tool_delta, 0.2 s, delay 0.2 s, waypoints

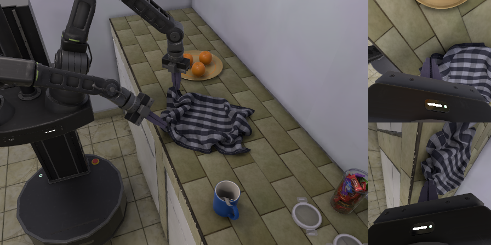R -67 801 813, 67 73 10, 49 -54 69, 1. L -16 803 1062, 3 100 1, 90 -2 -44, 3. Camera 879, 2 70 72, 100 -2 0

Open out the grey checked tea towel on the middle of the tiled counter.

R426536435488499521499 L503568403496504519503
